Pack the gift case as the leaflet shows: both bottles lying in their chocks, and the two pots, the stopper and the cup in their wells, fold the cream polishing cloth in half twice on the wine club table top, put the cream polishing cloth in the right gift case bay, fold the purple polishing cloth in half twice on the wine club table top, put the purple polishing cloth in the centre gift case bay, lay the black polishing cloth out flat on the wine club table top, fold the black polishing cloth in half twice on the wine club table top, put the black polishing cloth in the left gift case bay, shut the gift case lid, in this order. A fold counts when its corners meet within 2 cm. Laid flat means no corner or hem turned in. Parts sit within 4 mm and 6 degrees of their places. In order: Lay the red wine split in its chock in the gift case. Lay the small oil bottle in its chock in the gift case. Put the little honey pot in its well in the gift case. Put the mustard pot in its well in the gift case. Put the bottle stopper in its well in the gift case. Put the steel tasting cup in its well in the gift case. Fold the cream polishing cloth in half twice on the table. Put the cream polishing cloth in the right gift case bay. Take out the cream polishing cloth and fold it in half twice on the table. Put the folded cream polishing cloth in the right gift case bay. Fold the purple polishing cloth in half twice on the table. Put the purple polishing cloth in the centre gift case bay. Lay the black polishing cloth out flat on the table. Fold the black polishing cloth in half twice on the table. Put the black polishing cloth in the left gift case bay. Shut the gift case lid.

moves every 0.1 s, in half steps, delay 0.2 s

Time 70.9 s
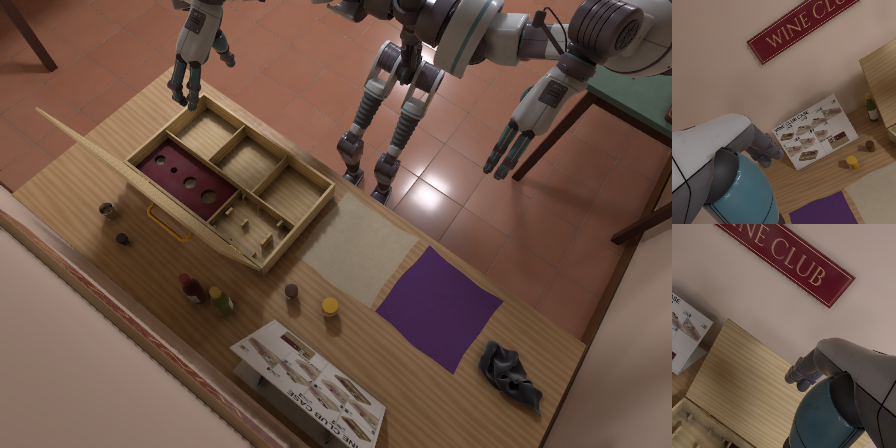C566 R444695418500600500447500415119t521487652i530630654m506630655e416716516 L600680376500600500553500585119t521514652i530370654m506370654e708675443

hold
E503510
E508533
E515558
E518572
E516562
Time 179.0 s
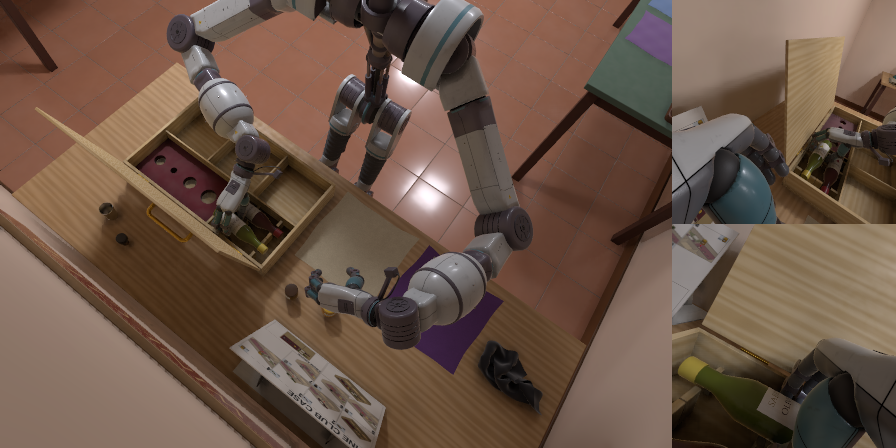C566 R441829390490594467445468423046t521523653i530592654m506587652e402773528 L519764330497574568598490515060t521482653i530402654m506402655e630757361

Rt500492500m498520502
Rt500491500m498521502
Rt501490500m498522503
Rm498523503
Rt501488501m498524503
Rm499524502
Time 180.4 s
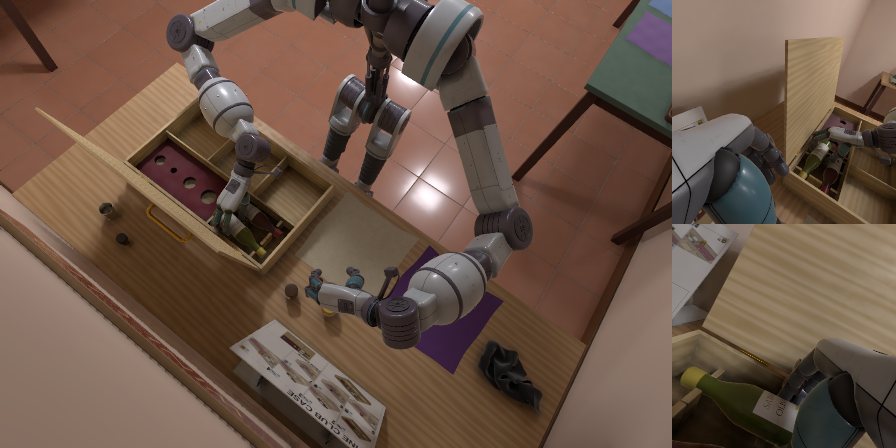C566 R442828391491594468445468423056t522518653i530594654m506593655e402773528 L519764330497574568598490515060t521482653i530402654m506402655e630757361

R494494495t499503500i500501500m500503500
R494492495t500513499i500496499m500497499
R496490495t500522498i500490499m500493499
R499492498t501530495i500484497m500490498
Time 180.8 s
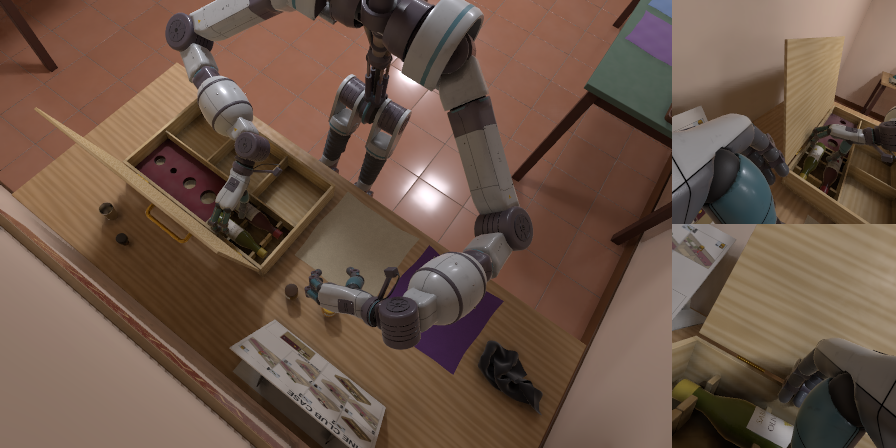C566 R441825390490594467445467423064t522513653i530595654m506601654e401772528 L519764330497574568598490515060t521482653i530402654m506402655e630757361

R503494500t499496501i500506501m500498501
R501496502m500501501
hold
hold
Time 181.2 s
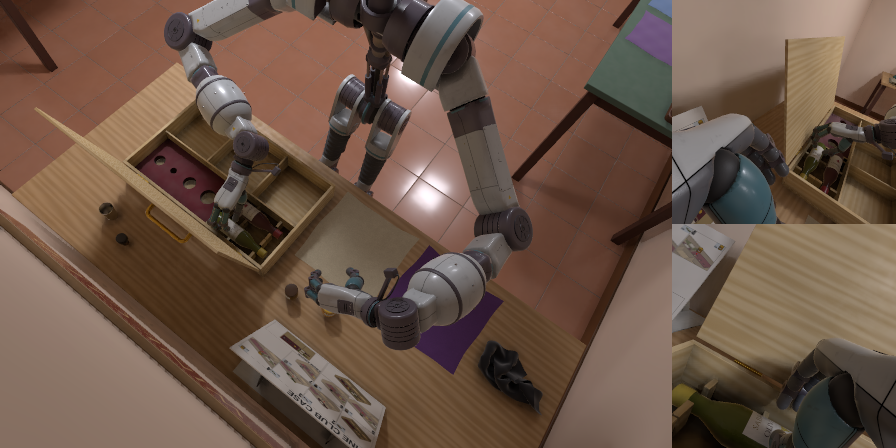C566 R441824390490594467445468423039t522532652i530588654m506594654e401771528 L519764330497574568598490515060t521482653i530402654m506402655e630757361

Rt500498500
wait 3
R500502500
R500504500
hold
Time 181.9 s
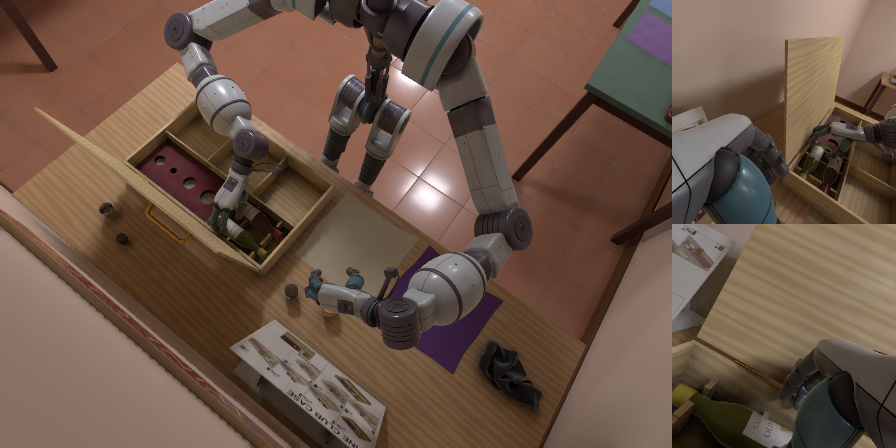C566 R441824390490594467445468423056t521520653i530596655m506596655e401771528 L519764330497574568598490515060t521482653i530402654m506402655e630757361

hold
hold
R504476505m500501500e492486499
R508452511t500499500i500501500e486478501
R506430518t500498500i500502500m500502500e482470506
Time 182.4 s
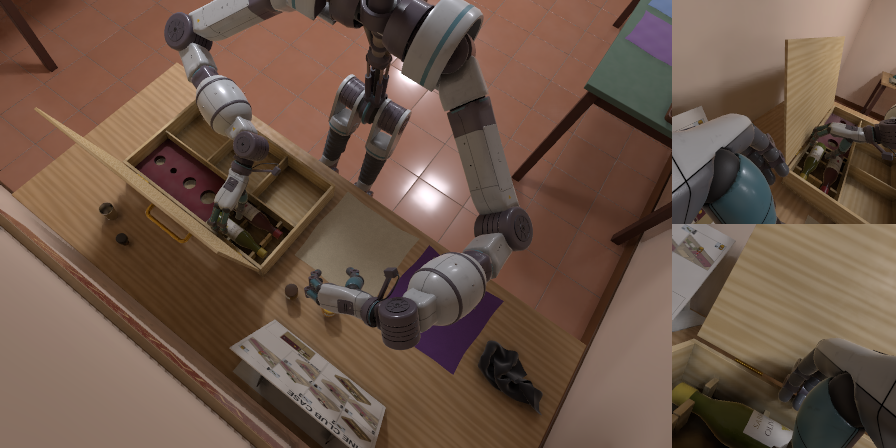C566 R441824390490594467445468423056t521520653i530596655m506596655e401771528 L519764330497574568598490515060t521482653i530402654m506402655e630757361

R500428524502498499500e481466514
R486434535503494498500e474448536
R468446545504488495500
R447460556506484491500
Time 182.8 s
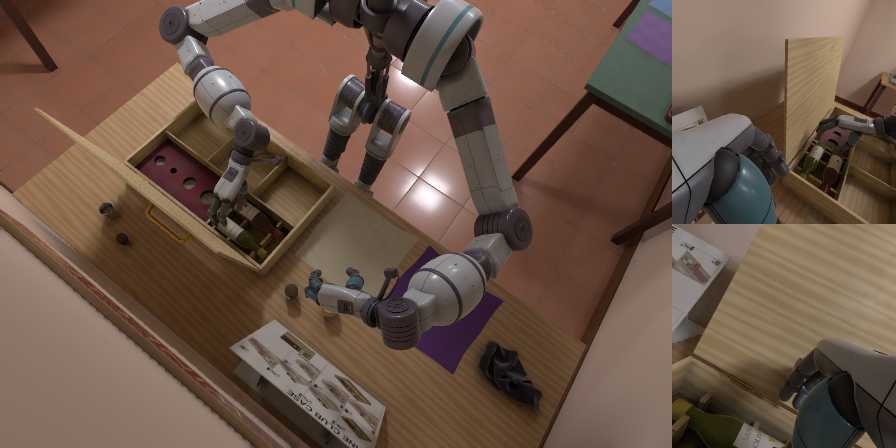C566 R442812393491594467446468422059t521518653i530598655m506598655e397766529 L519764330497574568598490515060t521482653i530402654m506402655e630758361

R433472561507480490500
R425476560506478491500
R423476558506478491500
R425476560506480488500
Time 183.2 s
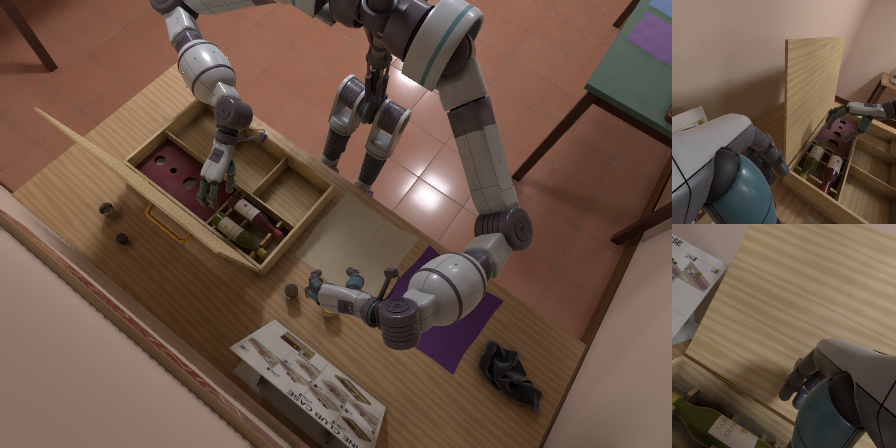C566 R433803404498596470453473416060t521518653i530598655m506598655e392750545 L519764330497574568598490515060t521482653i530402654m506402655e630757361

R426474561506480488500
R424476562507480490500
R423476561507480490500
R425478557506480488500
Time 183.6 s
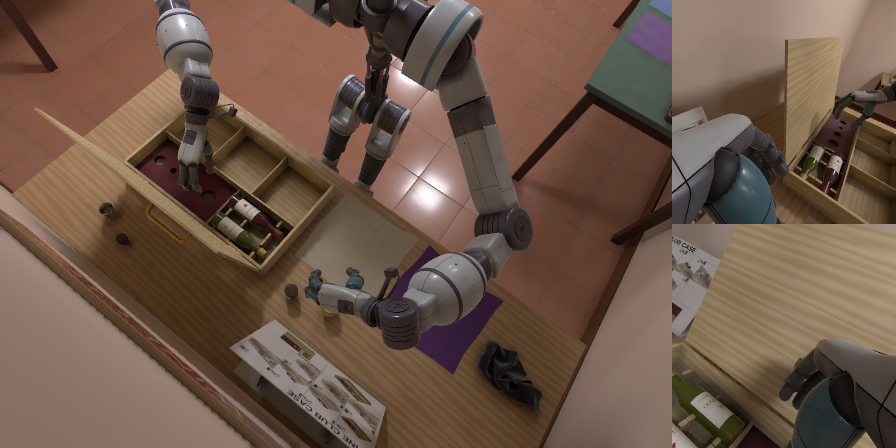C566 R418799416508596475464479409060t521518653i530598655m506598655e392732564 L519764330497574568598490515060t521482653i530402654m506402655e630757361

R427482556505480489500
R427482553506482491500
R426482554506482491500
R425482557507480490500
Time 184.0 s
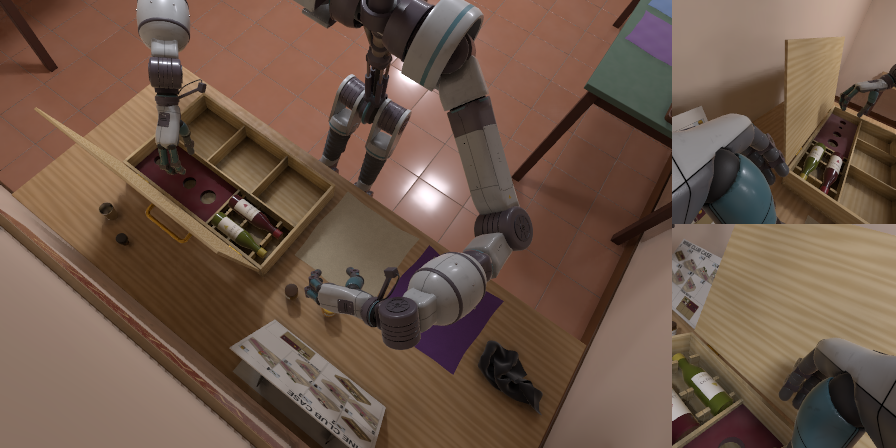C566 R404794429518597481477486404060t521518653i530598655m506598655e394719575 L519764330497574568598490515060t521482653i530402654m506402655e630757361

R423482564507480490500
R424480562506480491500
R425480560506480491500
R428478557507478490500
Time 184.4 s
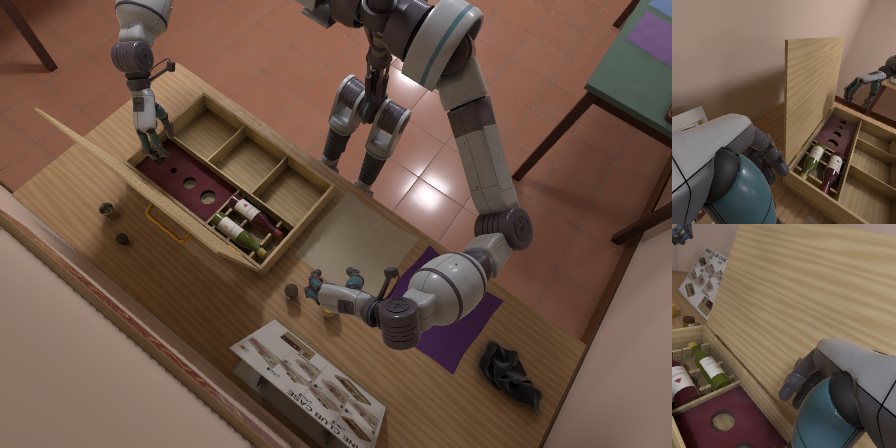C566 R390790441526596488489491401060t521518653i530598655m506598655e397714581 L519764330497574568598490515060t521482653i530402654m506402655e630757361

R428478557509478489500
R428478557507480490500
R428480557507480490500
R429478559509480491500e487504475
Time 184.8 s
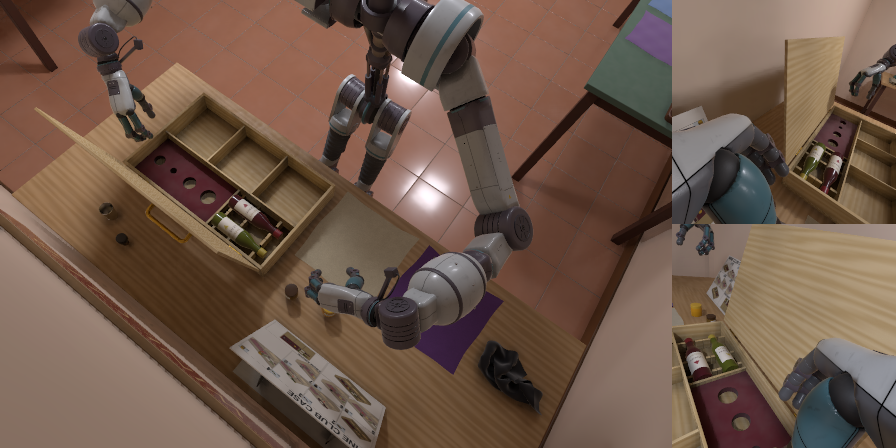C566 R375785453533594496504495400060t521518653i530598655m506598655e397713582 L519764330497574568598490515060t521482653i530402654m506402655e630757361

R427478560509478491500
R438480550507482493500
R457490536507488493500
R477496519505492496500
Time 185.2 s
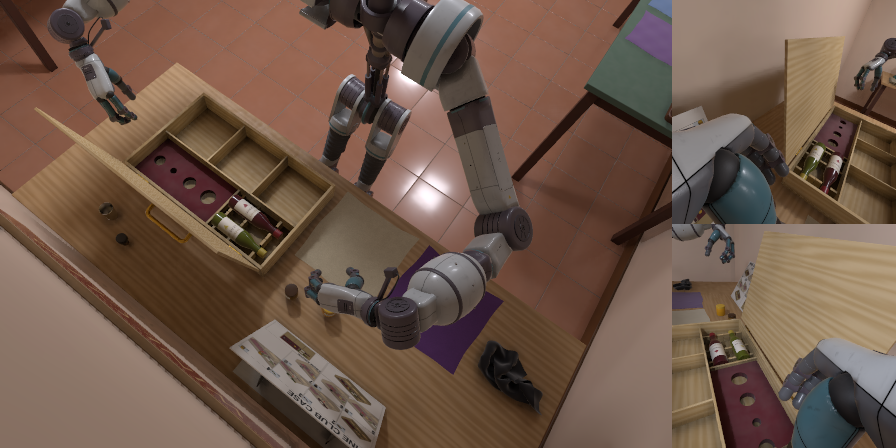C566 R361780466539592505517498402060t521518653i530598655m506598655e395714578 L519764330497574568598490515060t521482653i530402654m506402655e630757361

R491500509504496499500
hold
hold
L500514500493500500500
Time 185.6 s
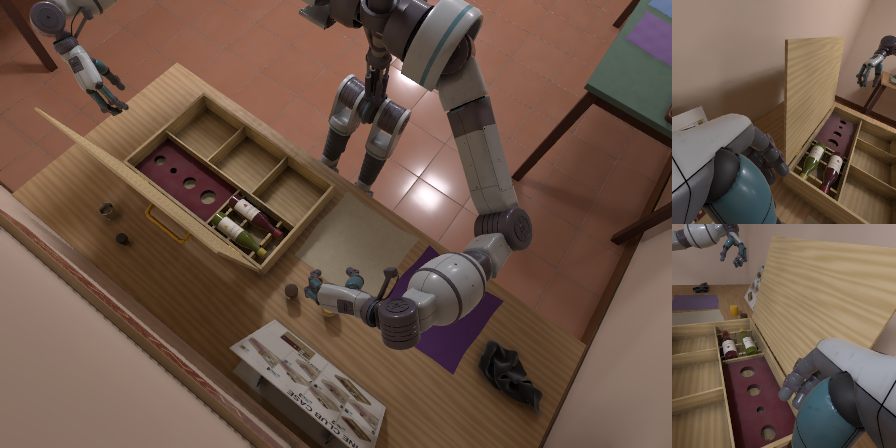C566 R355779471541591509524499403060t521518653i530598655m506598655e394716575 L519764330497574568598490515060t521482653i530402654m506402655e630757361

L500530500484500499500t500501500i500498500m500498500
L503546500474498499500t500502500
L507554500469498498500t500501500m500499500
R500498500 L506556498466498497500t500503500i500498500m500498500
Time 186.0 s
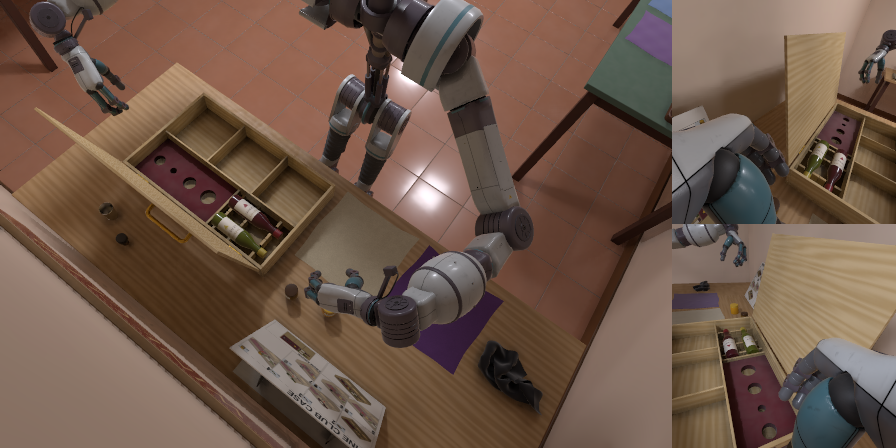C566 R356779471541591510524500403060t521518653i530598655m506598655e394716575 L519767329498577564598490516061t521482653i530402654m506401655e631758362

L504556499466498497500t500501500i500499500m500499500
L504558499467498499500t500503500i500497500m500497500
L504562499467498499500t500501500i500499500m500499500
L503562500467498499500t500503500i500497500m500497500
